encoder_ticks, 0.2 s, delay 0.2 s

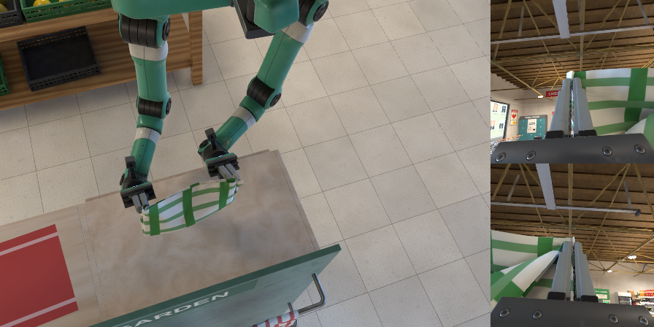R joints 26 -3 85 -23 65 -143, 378 -291 1433, 64 8 77, 12 -99 0, 3. L joints -56 14 68 39 76 118, 357 -66 1434, 71 5 70, 7 -100 0, 3. Torso joints 621. Base. Camera 810 -250 2488, -41 19 -89, 27 96 8
2347,2019,3010,1789,2784,416,3,1407,2206,2818,2497,2909,3388,3,621,0,0,2048

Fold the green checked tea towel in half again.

2517,1861,3194,1517,2722,667,0,1251,2120,2981,2743,2919,3180,0,621,0,0,2048
